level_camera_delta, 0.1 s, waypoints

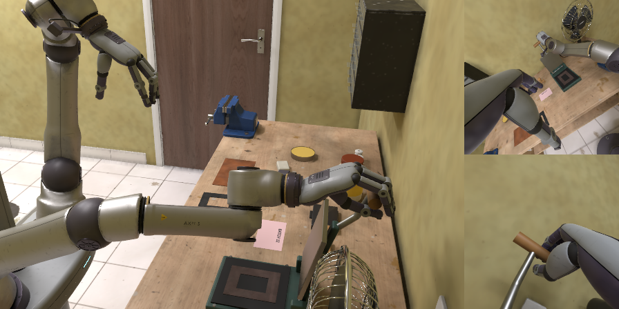R 278 450 650, 83 53 -19, 52 -85 -12, 13, tips 17 37 137, 24 66 138, 5 66 138, -13 66 134. L -244 344 931, 0 100 0, -96 0 27, 106, tips 17 12 136, 28 -115 137, 5 -116 138, -18 -116 134. Camera 1635, 0 47 88, 100 -1 0

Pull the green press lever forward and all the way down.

R499499501500500500492t500506498i500494498m500498500r500495500
